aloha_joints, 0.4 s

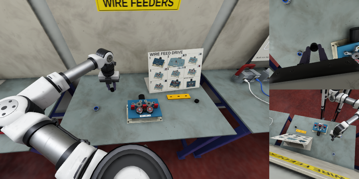R joints -66 98 87 106 82 90 -36, 716 110 126, 1 0 -100, -6 -100 -1, 26. Torso joints 606. Base. Head -4 47. Camera 250 -5 597, 68 -5 -73, -7 -100 0
[-1.159, 1.714, 1.516, 1.848, 1.427, 1.579, -0.637, 0.24, 0.606, 0.000, 0.000, 0.000, -0.068, 0.815]

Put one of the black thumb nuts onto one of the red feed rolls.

[-1.153, 1.811, 1.474, 2.135, 1.316, 1.522, -1.769, 0.00, 0.607, 0.000, 0.000, 0.000, -0.067, 0.814]
